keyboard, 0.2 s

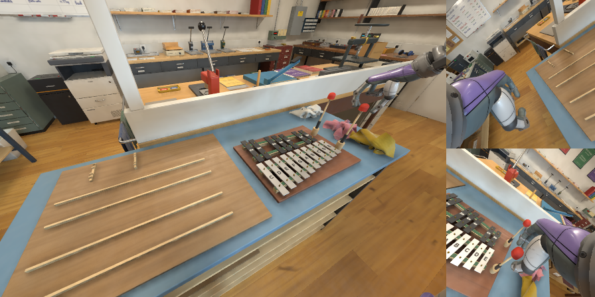R 493 219 489, 0 100 2, -42 -2 91, 38, tips 15 20 124, 23 74 125, 7 73 125, -10 41 64. L -525 164 -4, 0 100 0, 43 0 -90, 16, tips 17 -25 107, 18 -69 108, 6 -44 74, -10 -41 66. Base. Head -26 40. Camera 427, 0 64 77, 100 0 0

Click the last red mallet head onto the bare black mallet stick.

R> r3 middle -1 1 0 ring 0 -1 1
